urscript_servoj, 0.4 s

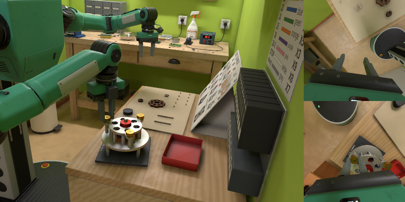R joints 65 46 -63 120 -102 105 106, 491 -200 120, 0 -1 -100, 62 79 0, 23. L joints 53 75 -41 117 88 -106 -7, 470 429 184, 0 0 -100, -70 -71 0, 60. Torso joints 593. Camera 766 -878 503, -17 90 -41, 98 21 6
servoj([1.1283, 0.8049, -1.1059, 2.0973, -1.7799, 1.8373, 1.8585]) # right
rq_move(201) # right
servoj([0.9306, 1.3022, -0.7188, 2.0432, 1.5286, -1.8468, -0.1166]) # left
rq_move(115) # left
set_torso([0.593])

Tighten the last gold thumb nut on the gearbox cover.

servoj([1.0903, 0.7906, -1.0580, 2.0952, -1.7946, 1.8711, 2.5090]) # right
rq_move(212) # right
